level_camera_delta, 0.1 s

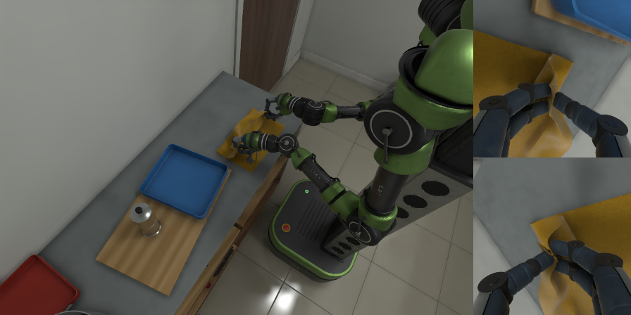R 171 909 794, -51 80 33, 46 58 -67, 0, tips 0 -5 142, 12 6 144, -12 7 145. L 40 911 607, -51 80 33, -80 -58 15, 0, tips 0 8 143, 12 -8 144, -12 -9 145. Base. Camera 978, 3 85 52, 100 -4 0

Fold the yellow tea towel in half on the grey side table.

R512522492503500505500t500518490i500485493m500485492 L512521492504501506500t500480489i500515493m500517492 B500500500
